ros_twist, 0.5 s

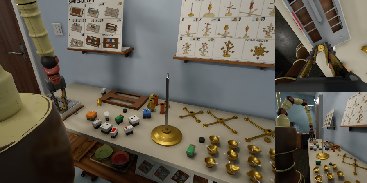R 477 179 64, 0 0 -100, 82 -58 0, 25. Base. Camera -256 -534 593, 85 28 -45, 29 -96 -5

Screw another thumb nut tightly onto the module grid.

twist: {linear: {x: 0.000, y: 0.000, z: 0.000}, angular: {x: 0.01, y: -0.01, z: 0.44}}
gripper: {position: 0.034}
cmd_vel: {linear: {x: 0.000, y: 0.000}, angular: {z: 0.000}}
